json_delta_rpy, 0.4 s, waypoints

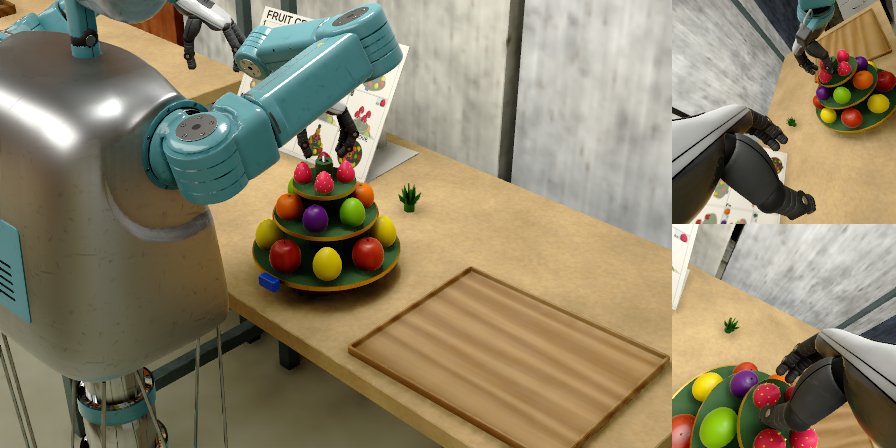R 471 -28 1088, 0 0 -100, 82 -58 0, 42, tips 15 18 124, 21 75 126, 4 75 125. L 467 250 1178, 0 0 -100, -58 81 0, 71, tips 15 -4 124, 21 -90 125, 4 -90 125. Base. Camera -697 -1176 1897, 62 60 -51, 69 -73 -2

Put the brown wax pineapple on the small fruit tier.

{"right": {"position": {"x": 12.7, "y": -24.0, "z": 38.9}, "rotation": {"roll": 0.0, "pitch": -0.1, "yaw": 7.9}, "thumb": {"thumb_x": 0.2, "thumb_y": -0.8, "thumb_z": 0.0}, "index": {"index_x": 0.0, "index_y": 0.1, "index_z": 0.0}, "middle": {"middle_x": 0.0, "middle_y": 0.1, "middle_z": 0.0}}, "left": {"position": {"x": 21.5, "y": 34.3, "z": -17.8}, "rotation": {"roll": 0.0, "pitch": 0.1, "yaw": 10.0}, "grip": 0.78, "thumb": {"thumb_x": 0.1, "thumb_y": 2.4, "thumb_z": -0.1}, "index": {"index_x": -0.1, "index_y": -1.6, "index_z": -0.1}, "middle": {"middle_x": 0.1, "middle_y": -1.9, "middle_z": -0.1}}, "base": {"forward": 0.0, "left": 0.1, "turn_left": 0.0}}
